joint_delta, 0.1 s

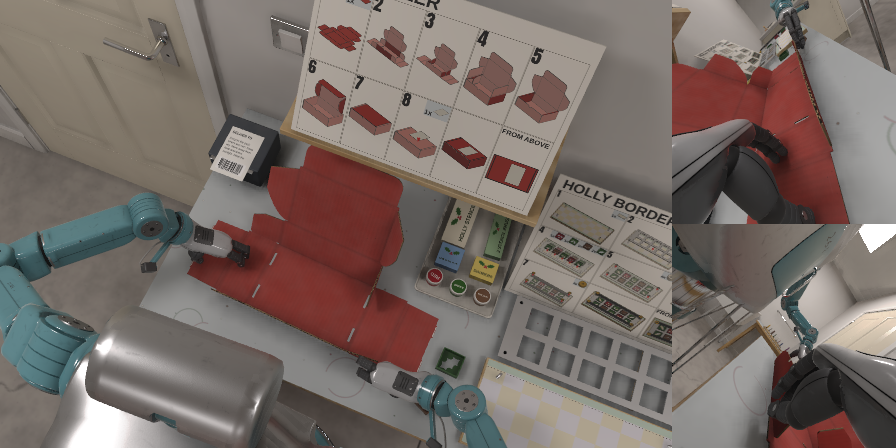R joints 13 66 -47 114 133 -40 -110, 295 -156 896, 16 53 -83, -11 85 52, 4, tips 15 37 124, 21 56 125, 4 56 125. L joints 21 60 -39 116 73 -53 -31, 374 223 877, 2 -1 -100, -41 91 -1, 72, tips 15 -4 124, 21 -91 125, 4 -90 125. Torso joints 359. Base. Camera 24 -215 2281, 35 17 -92, 44 -90 0

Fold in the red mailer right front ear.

R540486494473493472551501t500500500i500501500 L504493492491492489503500t500500501i500501500m500500501
